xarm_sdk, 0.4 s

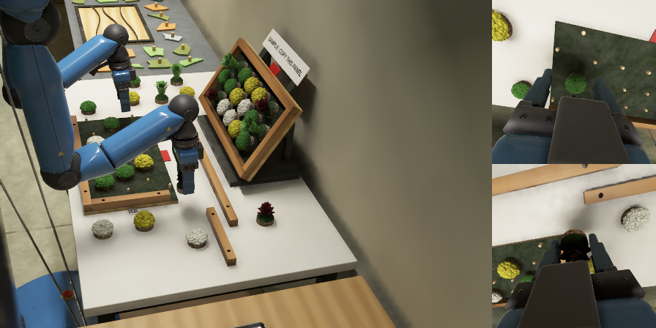R 417 -154 92, 4 0 -100, 0 -100 0, 52. L 322 307 101, 7 2 -100, 0 -100 -2, 74. Base. Camera 99 -1417 1027, 30 78 -55, 95 -31 8
right.set_servo_cartesian([416.8, -154.1, 91.6, 179.9, -2.5, 0.0])
right.set_gripper_position(474)
left.set_servo_cartesian([322.2, 306.8, 101.1, -178.9, -4.1, -0.1])
left.set_gripper_position(670)
base.move(0.0, 0.0, 0.0)

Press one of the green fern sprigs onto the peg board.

right.set_servo_cartesian([369.1, -67.7, 91.2, 181.1, -2.3, -0.1])
right.set_gripper_position(363)
left.set_servo_cartesian([390.7, 384.3, 98.0, -178.0, -4.0, -0.2])
base.move(0.1, 0.0, 0.0)
